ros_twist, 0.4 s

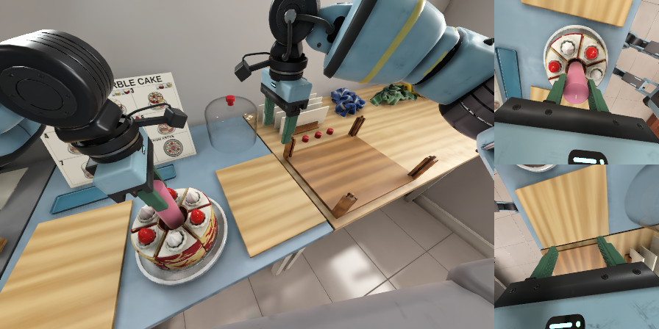R 540 -135 226, 0 1 -100, 97 25 0, 75. L 409 127 192, 2 -7 -100, -97 -22 0, 39. Base. Camera 211 -12 458, 68 -10 -72, -15 -99 0

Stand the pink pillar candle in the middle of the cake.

right_twist: {linear: {x: 0.000, y: 0.000, z: 0.000}, angular: {x: 0.00, y: 0.00, z: 0.00}}
right_gripper: {position: 0.075}
left_twist: {linear: {x: 0.002, y: 0.000, z: -0.111}, angular: {x: 0.00, y: 0.00, z: 0.00}}
left_gripper: {position: 0.031}
cmd_vel: {linear: {x: 0.000, y: 0.000}, angular: {z: 0.000}}
